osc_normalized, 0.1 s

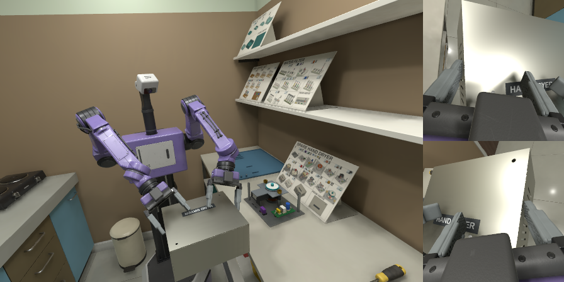R 632 -7 259, 65 43 -62, 29 -90 -31, 94. L 644 162 259, 51 -38 -77, -23 -92 30, 94. Base. Camera 1176 -61 682, -89 34 -30, 38 92 -8

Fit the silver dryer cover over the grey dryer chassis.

[0.000, 0.000, 0.000, 0.000, 0.000, 0.000, -1.00, 0.000, 0.000, 0.000, 0.000, 0.000, 0.000, -0.99, 0.005, 0.000, 0.009]
